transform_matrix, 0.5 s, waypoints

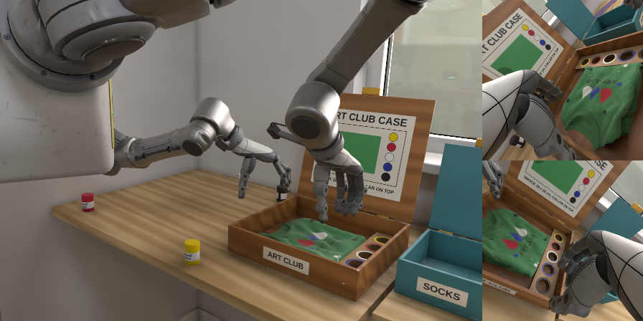R 542 -71 177, 0 0 -100, 95 30 0, 49, tips 13 18 134, 25 84 135, 7 83 135, -11 84 131. L 532 186 141, 16 4 -99, -96 22 -15, 99, tips 9 7 134, 25 -108 136, 6 -109 136, -11 -109 131. Base. Camera 37 -682 471, 43 87 -25, 90 -44 2
right matrix: -0.302 0.953 0.000 0.542 0.953 0.302 -0.002 -0.071 -0.002 -0.001 -1.000 0.177; gripper: 0.049; thumb: 0.013 0.018 0.134; index: 0.025 0.084 0.135; middle: 0.007 0.083 0.135; ring: -0.011 0.084 0.131
left matrix: -0.216 -0.964 0.158 0.532 -0.973 0.225 0.042 0.186 -0.076 -0.145 -0.987 0.141; gripper: 0.099; thumb: 0.009 0.007 0.134; index: 0.025 -0.108 0.136; middle: 0.006 -0.109 0.136; ring: -0.011 -0.109 0.131
base: 0.000 0.000 0.000

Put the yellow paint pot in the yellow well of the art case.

right matrix: -0.295 0.955 0.000 0.542 0.955 0.295 0.002 -0.071 0.002 0.000 -1.000 0.177
left matrix: -0.405 -0.888 0.216 0.476 -0.908 0.418 0.017 0.194 -0.106 -0.189 -0.976 0.143; thumb: 0.009 0.006 0.134; middle: 0.006 -0.108 0.136; ring: -0.011 -0.110 0.131
base: 0.000 0.000 -0.001
